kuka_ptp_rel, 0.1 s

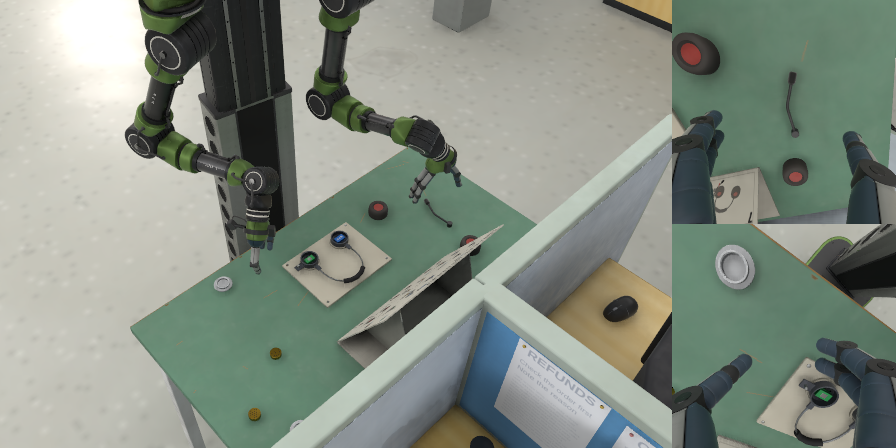R joints -31 -33 125 -38 -81 -104, 280 -179 927, 0 1 -100, -74 68 1, 68, tips 0 -43 143, 12 42 144, -12 41 143. L joints 15 -17 121 -36 -86 -118, 353 362 963, 0 0 -100, 17 99 0, 126, tips 0 75 145, 12 -74 147, -12 -74 147. Torso joints 767. Base. Camera 1346 -614 2307, -57 36 -74, 53 85 0

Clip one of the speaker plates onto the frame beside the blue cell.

R: PTP_REL {A1 4.46, A2 0.18, A3 -0.17, A4 -0.07, A5 -3.01, A6 3.46}
R: GRIP(45.5)
R: SET_thumb({thumb_x 0.0, thumb_y 4.1, thumb_z -2.7})
R: SET_index({index_x 0.0, index_y -3.9, index_z -3.1})
R: SET_middle({middle_x 0.0, middle_y -3.8, middle_z -2.1})
